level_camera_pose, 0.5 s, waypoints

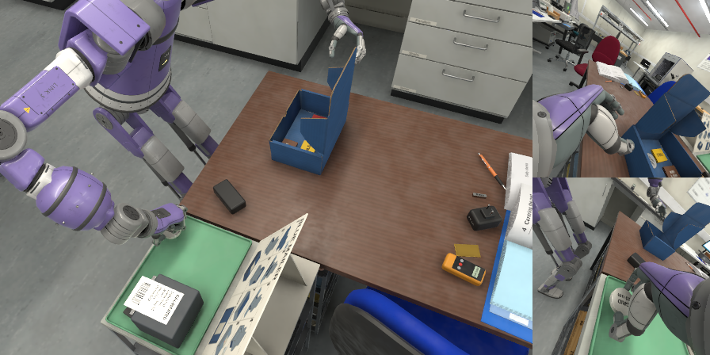R -291 1003 575, 1 100 -1, 63 0 77, 28, tips 16 18 107, 16 78 108, 6 44 64, -10 42 57. L 199 879 1114, -37 41 -83, -92 -1 40, 52, tips 15 -14 124, 21 -81 126, 4 -80 125, -12 -81 122. Base. Camera 1771, -3 80 60, 100 4 0
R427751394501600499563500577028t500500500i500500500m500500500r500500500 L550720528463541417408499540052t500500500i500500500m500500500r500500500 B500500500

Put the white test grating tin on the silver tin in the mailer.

R471736414495600497590506543013t500504500i501495499r500499501 L550720528463542417408499540052
